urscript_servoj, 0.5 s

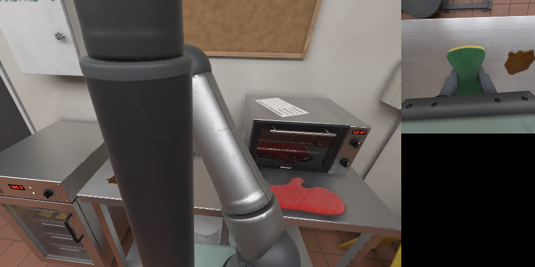R joints -50 32 1 100 -1 48 48, 374 407 67, 0 -1 -100, -7 100 0, 36. Torso joints 552. Base. Camera -160 108 579, 86 10 -51, 12 -99 1
servoj([-0.8660, 0.5633, 0.0229, 1.7402, -0.0161, 0.8451, 0.8308])
rq_move(172)
set_torso([0.552])
set_base([0.000, 0.000, 0.0000])

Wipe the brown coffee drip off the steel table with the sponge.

servoj([-0.9279, 0.6931, 0.0141, 1.6035, -0.0088, 0.8499, 0.9351])
rq_move(177)
